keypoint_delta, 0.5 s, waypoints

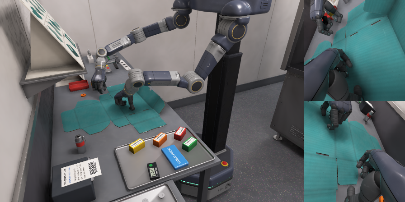R -308 550 1078, 0 99 -13, -2 -13 -99, 30, tips 16 16 107, 16 78 108, 6 44 74, -10 40 66, -22 39 60. L -156 571 929, -1 100 -1, 72 0 -69, 30, tips 16 -16 107, 16 -77 107, 6 -44 74, -10 -40 66, -21 -39 60. Base. Camera 570, -2 50 87, 100 4 0

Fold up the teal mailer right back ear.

R499505498497500508497500498t500500500m500500500r500500500l500500500 L502517500506499500500499507t499502501i499497501m500500500r500500500l501500500 B500500500
